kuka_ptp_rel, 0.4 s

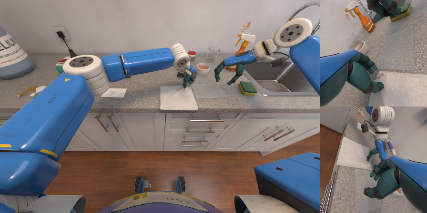R joints 43 73 -15 100 100 -83 -23, 548 -298 1033, 0 0 -100, 58 82 0, 35, tips 15 22 124, 21 71 125, 4 72 125. L joints 90 22 -75 73 71 -53 32, 636 -164 947, 4 -4 -100, -73 68 -6, 38, tips 15 -20 124, 21 -74 125, 4 -73 126. Torso joints 538. Base. Head 0 49. Camera 132 -3 1326, 66 0 -75, 0 -100 0

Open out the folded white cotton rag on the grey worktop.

R: PTP_REL {A1 0.15, A2 0.04, A3 0.03, A4 -0.08, A5 0.09, A6 -0.14, A7 0.02}
R: GRIP(34.3)
L: PTP_REL {A1 -0.43, A2 -0.44, A3 -0.80, A4 -0.39, A5 -0.45, A6 0.91, A7 0.30}
L: GRIP(37.9)
SET_torso({t1 -1.4})
